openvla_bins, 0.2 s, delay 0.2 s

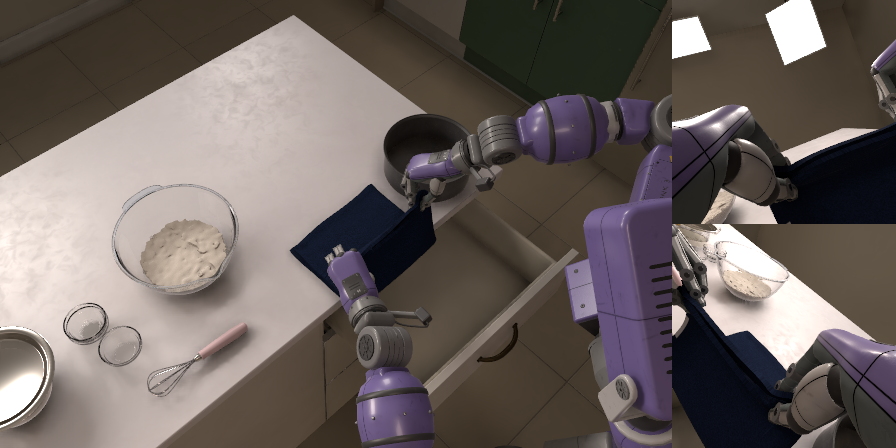R 161 -41 1263, -12 65 75, -94 -31 13, 0, tips 16 38 125, 23 53 127, 3 52 126, -13 47 122. L 28 69 1188, -7 -15 99, 46 87 17, 1, tips 14 -38 126, 20 -54 127, 5 -54 126, -12 -49 120. Camera 2047, 0 -57 -82

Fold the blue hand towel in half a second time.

120 124 138 127 133 130 0 128 128 128 128 128 128 128 128 128 128 128 128 120 124 138 128 125 128 0 128 128 128 128 128 128 128 128 128 128 128 128
